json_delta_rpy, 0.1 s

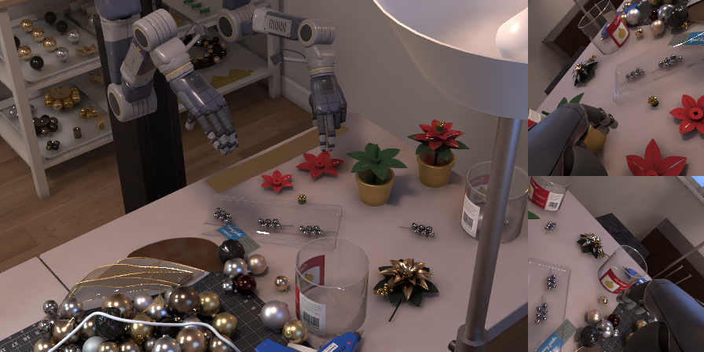R 375 -258 271, 0 0 -100, 100 0 0, 96, tips 15 -12 123, 21 106 124, 4 106 125, -13 107 122, -28 104 102. L 415 76 105, 2 -1 -100, -76 66 -2, 94, tips 15 8 124, 23 -101 125, 7 -102 125, -10 -40 66, -21 -39 59. Base. Camera 1375 -1289 1234, -51 61 -60, 78 62 -3

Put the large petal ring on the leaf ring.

{"left": {"position": {"x": 0.2, "y": 0.8, "z": -13.3}, "grip": 0.99}}
